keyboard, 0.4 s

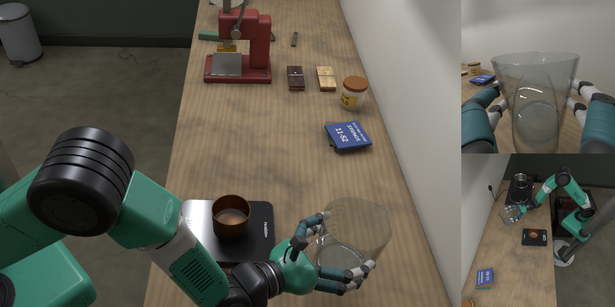R 206 653 434, 87 13 47, 48 0 -88, 104, tips 19 -62 148, 18 58 147, -18 55 147, -18 -59 147. Camera 799, 0 69 72, 100 0 0

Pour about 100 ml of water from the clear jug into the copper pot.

> d33 f22 s9 i1 e3 l2 x14
